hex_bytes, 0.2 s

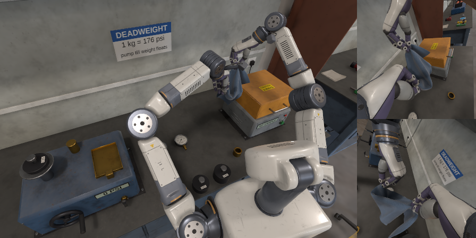R 279 460 798, 0 100 -1, -98 0 22, 0, tips 15 44 124, 23 53 127, 4 51 125, -13 47 122, -27 49 109. L 217 524 685, 25 96 -8, -31 0 -95, 0, tips 14 -46 123, 22 -52 126, 4 -43 123, -13 -47 121, -27 -49 109. Base. Camera 1854, 1 72 70, 100 -1 0

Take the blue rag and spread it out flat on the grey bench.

800800800800800800FFF800800800800800800800800800800800800800800800800800800800800800FFF800800800800800800800800800800800800800800800800800800
